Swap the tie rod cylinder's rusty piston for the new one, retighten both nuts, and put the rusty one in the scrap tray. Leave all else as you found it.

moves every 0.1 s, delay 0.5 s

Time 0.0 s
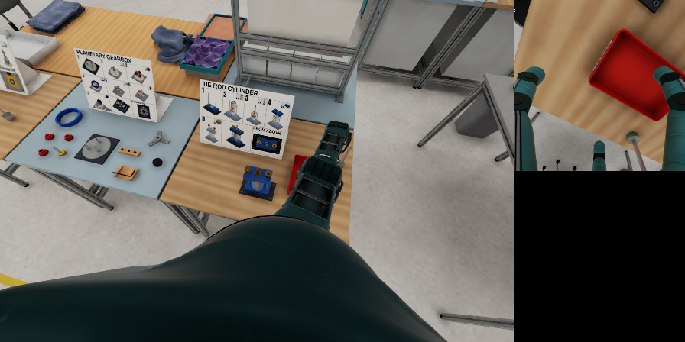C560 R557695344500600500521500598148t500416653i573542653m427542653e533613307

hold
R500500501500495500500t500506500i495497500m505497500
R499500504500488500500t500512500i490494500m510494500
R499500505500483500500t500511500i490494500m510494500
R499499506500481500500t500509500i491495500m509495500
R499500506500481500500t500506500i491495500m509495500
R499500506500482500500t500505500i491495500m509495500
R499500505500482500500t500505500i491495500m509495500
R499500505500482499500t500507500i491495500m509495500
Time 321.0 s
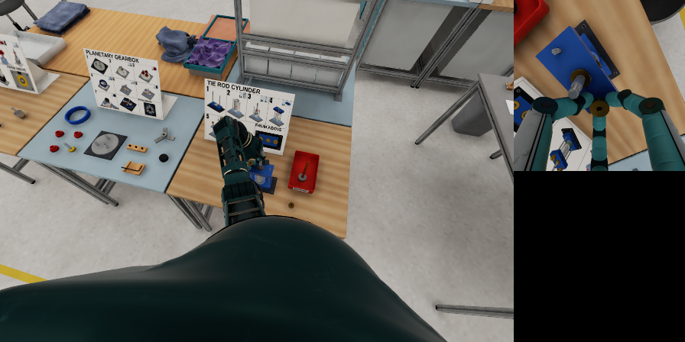C560 R491693366500600500402500483020t500482651i516509651m484509651e488628299

Rt500499500i501500500m499500500
Rt500499500m499501500
Rt500498500i501501500m499501500
Rt500498500i502501500m498501500
Rt500494500i505503500m495503500
Rt500493500i506504500m494504500
Rt500494501i506503501
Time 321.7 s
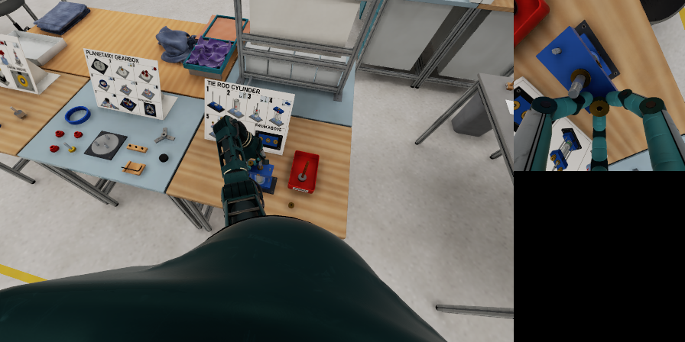C560 R491693367500600500402500483025t500480651i518510651m482510652e488628300

Rt500496501
R500500500500499500500m498501501
R500498500500492500500
R500496500500483500500
R500497500500472500500
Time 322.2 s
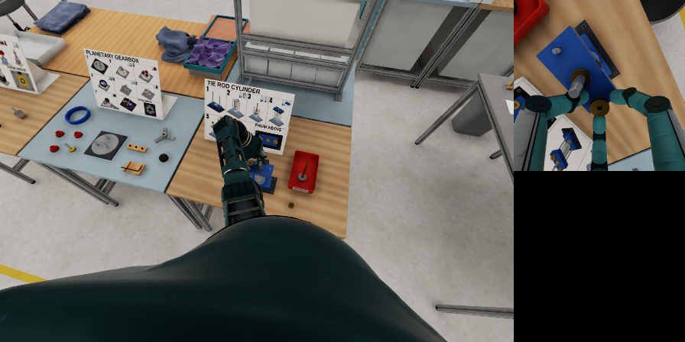C560 R491693367500600500402500483037t500473652i523513652m477513652e488628300

R500500500500463500500
R501500499500458500500
R501500499500457500500
R501500500500458500500
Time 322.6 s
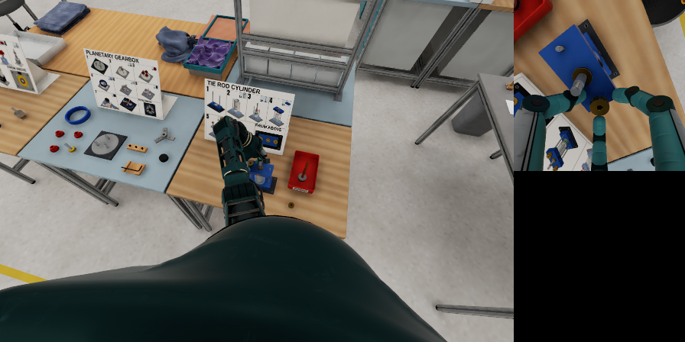C560 R491692367500600500404500470041t500471652i525514652m475515653e488630297

R500500500500459500500
R501501500501467501500
R501503500501478501500
R500502500500489500500
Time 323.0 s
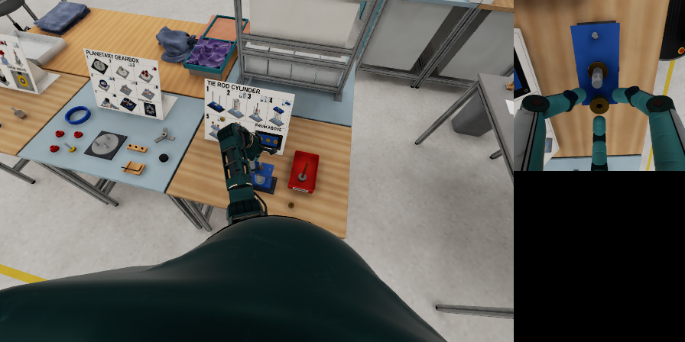C560 R491692367500600500432500427041t500471652i525514652m475515653e491635290

hold
R500501500
hold
Rt500503500i498499500m503498500
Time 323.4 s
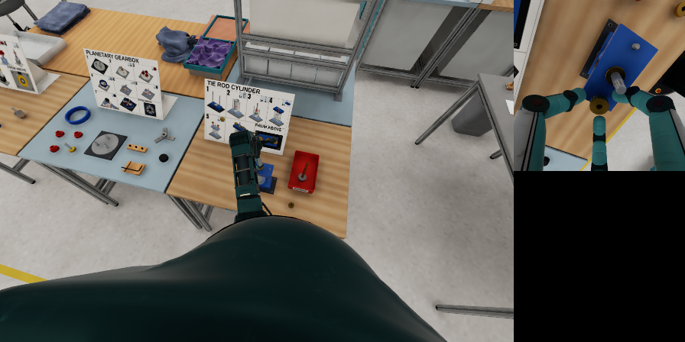C560 R491692367500600500481500402041t500471652i525514652m475515653e496640284

Rt500508500i493496500m508495500
Rt500512500i490494500m511494500
Rt500502500i498499500m503498499
Rt500508497i490494496m511494495
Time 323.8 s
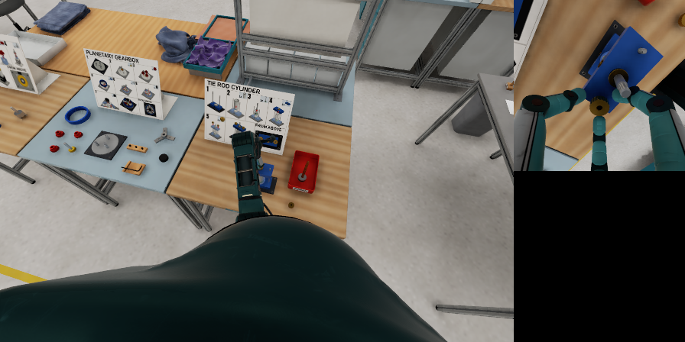C560 R491693367500600500485500401041t500471652i525514652m475515653e496640284

Rt500514493i482490490m519489489
R500500500500504500500t500520490i476486485m525486485
R500500500500523500500t500512494i484491491m517490491
R500500499500543500500t500511495i485491492m516491491
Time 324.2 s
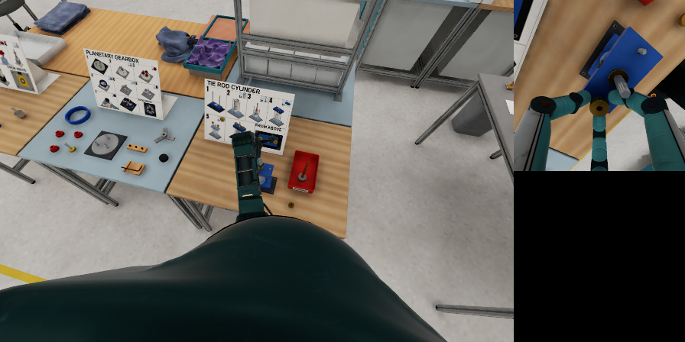C560 R491693367500600500484500401025t500480653i518510653m482510653e496640284

R500500500500553500500t500512494i484491491m517490490
R500500500500555500500t500515493i482490489m519489488
R500500500500555499500t500516492i480488488m522487487
R500500500500552499500t500517492i479488487m523487486
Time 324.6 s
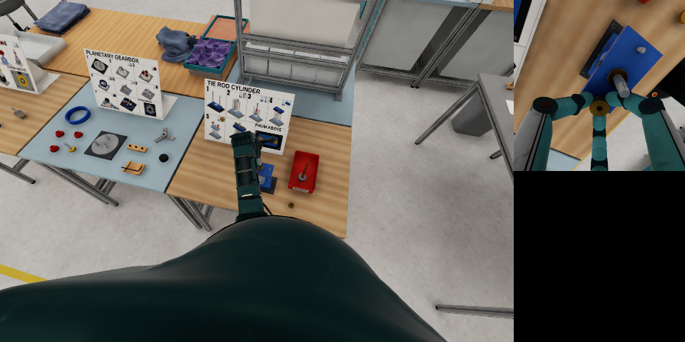C560 R491693367500600500478500402020t500482651i516509651m484509651e496640284

R501499500500533499500
hold
Rt500514493i481489489m520489488
Rt500516492i480488488m521488487
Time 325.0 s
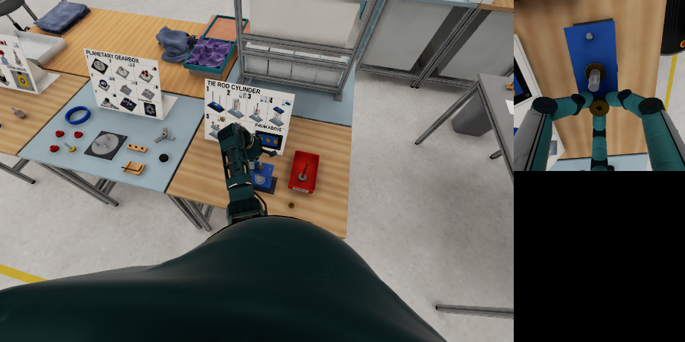C560 R491693367499600500416500446020t500482651i516509651m484509651e491635291

R501499500500500501500t500513494i483491491m517490490
Rt500504498i494497497m506496497
R501500500500500500500t500499500i501500500m499500500
Rt500499500
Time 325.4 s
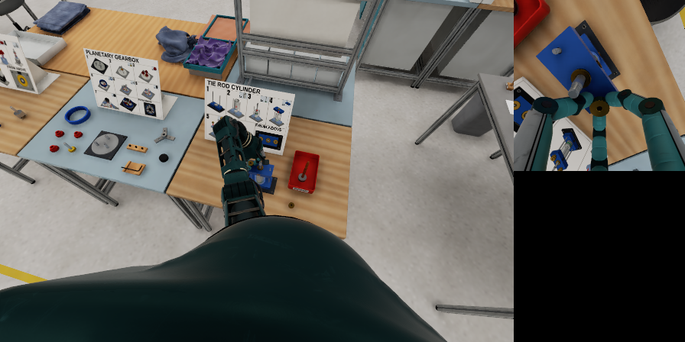C560 R491693366501600500402501483020t500482651i516509651m484509651e488628299

Rt500498500i501501500m499501500
R500500500t500498500i501501500m499501500
Rt500494500i505503500m495503500
Rt500492501i507504500m493504500
hold
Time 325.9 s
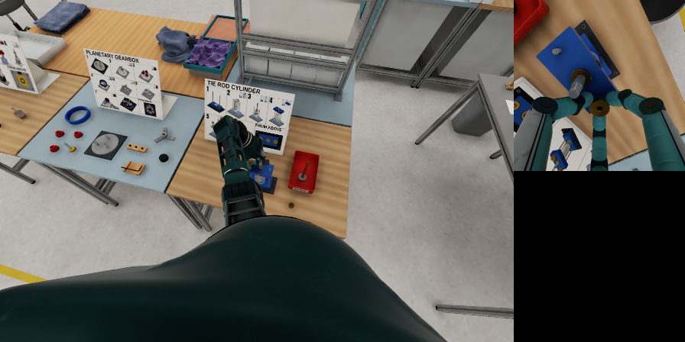C560 R491693367500600500401500483023t500481652i517510652m483510652e488628300

hold
R500499500500499500500t500498500
R500498500500492500500
R500497500500483500500
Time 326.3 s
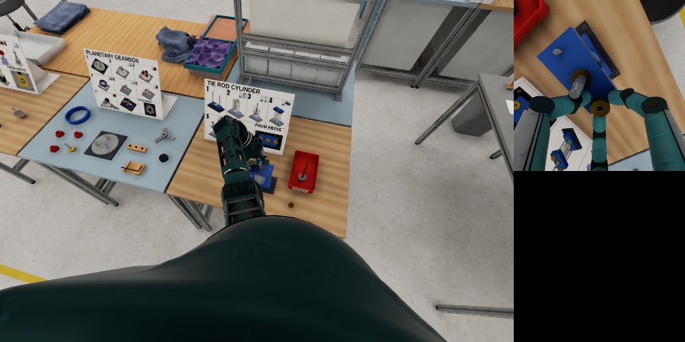C560 R491693367500600500401500483033t500475652i521512652m478513652e488628300

R500497500500472500500
R500499499500463500500
R500500499500458500500
R500500500500457501500
